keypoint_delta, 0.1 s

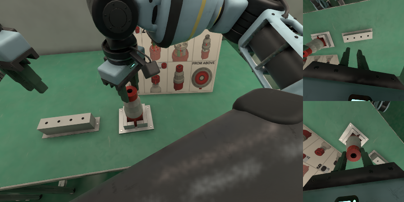R -63 287 240, 0 100 1, -49 1 -87, 40. L -276 223 206, 0 100 0, -97 0 23, 22. Camera 454, 0 81 59, 100 0 0

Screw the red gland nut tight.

R499502500510500487490500513 L500500500
